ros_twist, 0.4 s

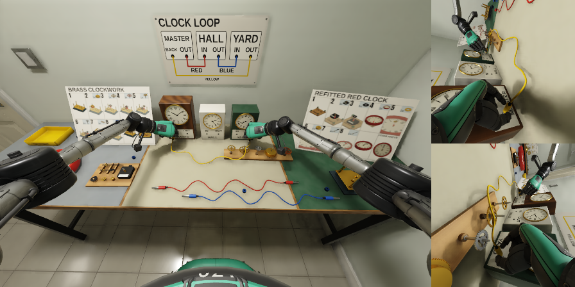R 666 -181 876, 62 -1 -78, 0 100 -1, 7, tips 15 31 124, 15 64 126, 7 42 70, -10 40 64, -22 39 58. L 673 228 876, 59 -2 -81, 3 100 0, 8, tips 15 -30 125, 16 -64 126, 7 -43 72, -10 -41 63, -22 -39 58. Base. Head 0 42. Camera 104 0 1389, 71 0 -71, 0 -100 0

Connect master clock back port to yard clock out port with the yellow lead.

right_twist: {linear: {x: -0.025, y: -0.003, z: -0.006}, angular: {x: 0.00, y: 0.02, z: 0.00}}
right_gripper: {position: 0.007}
right_thumb: {thumb_x: 0.000, thumb_y: 0.000, thumb_z: 0.000}
right_index: {index_x: 0.000, index_y: 0.000, index_z: 0.000}
right_middle: {middle_x: -0.002, middle_y: 0.001, middle_z: 0.009}
right_ring: {ring_x: 0.000, ring_y: -0.002, ring_z: 0.000}
right_little: {little_x: 0.002, little_y: -0.002, little_z: 0.003}
left_twist: {linear: {x: -0.024, y: 0.002, z: -0.006}, angular: {x: 0.00, y: 0.00, z: 0.00}}
left_gripper: {position: 0.008}
left_thumb: {thumb_x: 0.000, thumb_y: 0.000, thumb_z: 0.000}
left_index: {index_x: 0.001, index_y: 0.003, index_z: 0.000}
left_middle: {middle_x: 0.000, middle_y: -0.002, middle_z: 0.005}
left_ring: {ring_x: 0.000, ring_y: 0.003, ring_z: 0.002}
left_little: {little_x: -0.001, little_y: 0.000, little_z: 0.003}
cmd_vel: {linear: {x: 0.000, y: 0.000}, angular: {z: 0.000}}
head: {pan: 0.00, tilt: 0.00}
